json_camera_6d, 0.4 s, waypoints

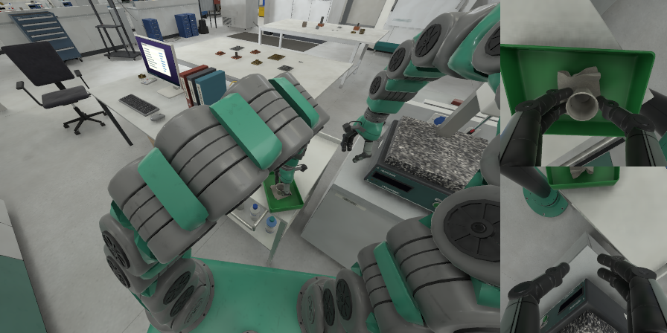R 373 -49 612, 0 66 75, -14 -74 66, 40, tips 0 -29 145, 12 28 146, -12 28 147. L 135 93 715, 0 66 75, 14 74 -66, 32, tips 0 25 146, 12 -23 147, -12 -25 147. Camera 639, 0 -66 -75
{"right": {"position": [0.373, -0.049, 0.612], "rotation": [-0.990, 0.107, -0.094, -0.142, -0.740, 0.657], "gripper": 0.040, "thumb": [0.000, -0.029, 0.145], "index": [0.012, 0.028, 0.146], "middle": [-0.012, 0.028, 0.147]}, "left": {"position": [0.135, 0.093, 0.715], "rotation": [0.990, -0.109, 0.092, 0.142, 0.741, -0.656], "gripper": 0.032, "thumb": [0.000, 0.025, 0.146], "index": [0.012, -0.023, 0.147], "middle": [-0.012, -0.025, 0.147]}}

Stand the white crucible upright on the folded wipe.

{"right": {"position": [0.373, -0.049, 0.612], "rotation": [-0.990, 0.107, -0.094, -0.142, -0.740, 0.657], "gripper": 0.040, "thumb": [0.000, -0.029, 0.145], "index": [0.012, 0.028, 0.146], "middle": [-0.012, 0.029, 0.147]}, "left": {"position": [0.134, 0.093, 0.715], "rotation": [0.990, -0.108, 0.092, 0.142, 0.741, -0.656], "gripper": 0.030, "thumb": [0.000, 0.025, 0.145], "index": [0.012, -0.023, 0.147], "middle": [-0.012, -0.025, 0.147]}}
